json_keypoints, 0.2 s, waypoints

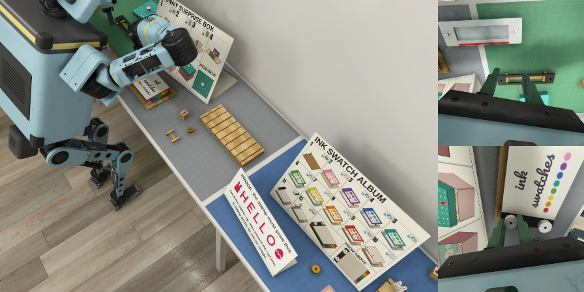R 346 -151 52, 0 0 -100, -97 -26 0, 25. L 368 120 150, 0 0 -100, 40 92 0, 46. Base. Camera -216 -1158 1168, 38 38 -84, 71 -70 0
{"right": {"points": [347.0, -151.5, 171.8, 367.9, -145.5, 51.7, 324.9, -157.0, 51.9]}, "left": {"points": [368.1, 119.7, 269.5, 381.5, 149.7, 149.5, 355.3, 89.3, 149.5]}, "base": [0.0, 0.0, 0.000]}

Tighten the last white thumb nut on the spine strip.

{"right": {"points": [346.9, -151.5, 171.8, 366.1, -146.0, 51.7, 326.6, -156.5, 51.9]}, "left": {"points": [368.3, 119.8, 269.4, 381.7, 149.9, 149.4, 355.5, 89.4, 149.4]}, "base": [-0.2, 0.2, 0.000]}
